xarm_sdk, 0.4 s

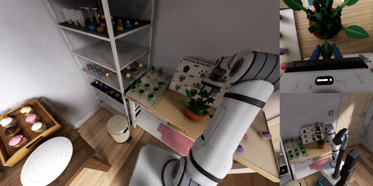R 568 -99 141, -36 10 -93, 26 97 0, 41. Base. Camera -1 177 641, 64 23 -74, 34 -94 0
arm.set_servo_cartesian([568.4, -99.4, 140.8, 180.0, -21.6, 165.0])
arm.set_gripper_position(314)
base.move(0.0, 0.0, 0.0)

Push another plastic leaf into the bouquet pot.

arm.set_servo_cartesian([566.2, -98.2, 139.4, 180.0, -21.8, 165.0])
arm.set_gripper_position(399)
